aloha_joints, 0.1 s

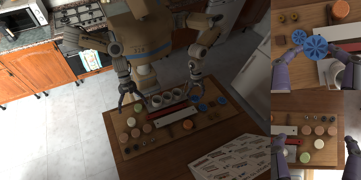R joints 142 30 -125 112 -61 6 -102, 488 -249 258, 54 0 -84, 0 -100 0, 126, tips 0 -74 146, 0 74 147. L joints 114 16 -115 96 -63 -3 -107, 504 152 120, 40 -4 -91, -10 -99 -1, 51, tips 0 34 146, 0 -34 146. Torso joints 524. Base. Camera 868 -324 963, -55 14 -82, 35 94 -7
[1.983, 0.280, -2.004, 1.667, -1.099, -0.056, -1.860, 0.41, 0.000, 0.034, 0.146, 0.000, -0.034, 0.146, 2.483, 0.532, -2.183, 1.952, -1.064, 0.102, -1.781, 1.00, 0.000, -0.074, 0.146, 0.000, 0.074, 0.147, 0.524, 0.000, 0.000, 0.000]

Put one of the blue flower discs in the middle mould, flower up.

[2.000, 0.259, -1.973, 1.728, -1.075, -0.045, -1.929, 0.29, 0.000, 0.022, 0.144, 0.000, -0.017, 0.143, 2.483, 0.532, -2.183, 1.952, -1.064, 0.101, -1.781, 1.00, 0.000, -0.074, 0.146, 0.000, 0.074, 0.147, 0.524, 0.000, 0.000, 0.000]
